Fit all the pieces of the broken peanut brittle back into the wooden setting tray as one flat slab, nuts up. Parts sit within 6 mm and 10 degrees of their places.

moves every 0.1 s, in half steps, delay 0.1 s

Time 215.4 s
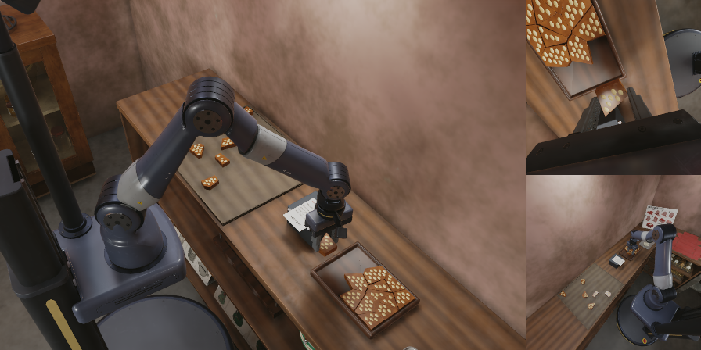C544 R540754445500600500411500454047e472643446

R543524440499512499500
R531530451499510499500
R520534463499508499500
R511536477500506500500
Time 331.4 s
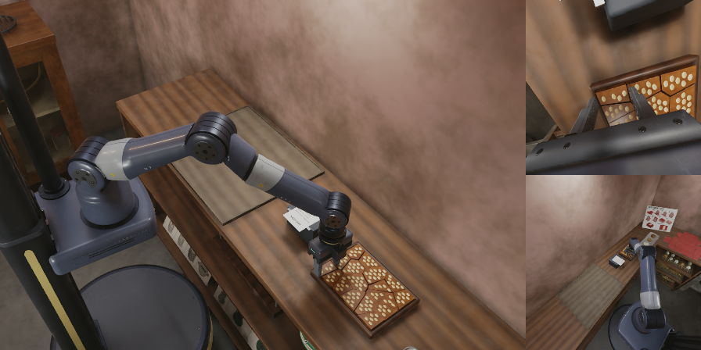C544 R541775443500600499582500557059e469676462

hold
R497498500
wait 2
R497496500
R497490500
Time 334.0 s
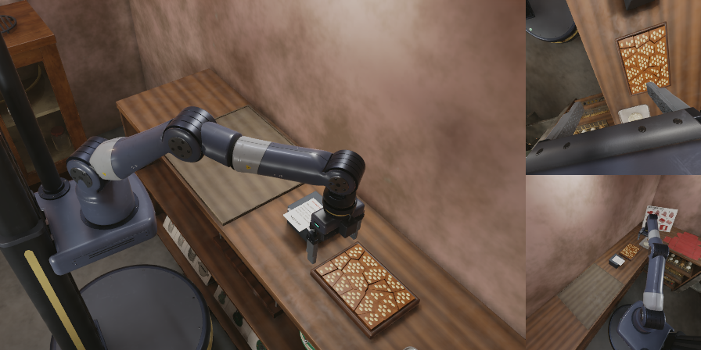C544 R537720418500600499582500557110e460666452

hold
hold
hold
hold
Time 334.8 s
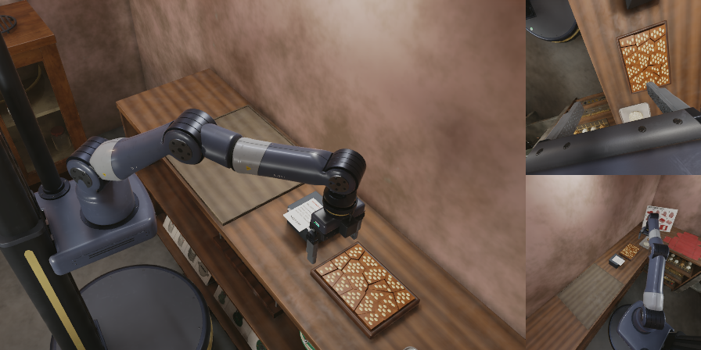C544 R537719417500600499582501557110e460666451

hold
hold
hold
hold
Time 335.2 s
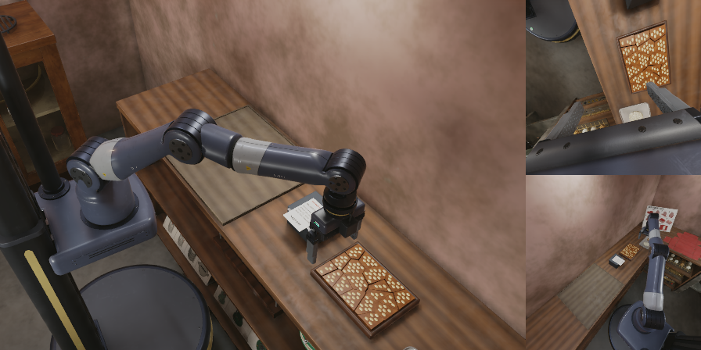C544 R537719417500600499582501557110e460666451

done
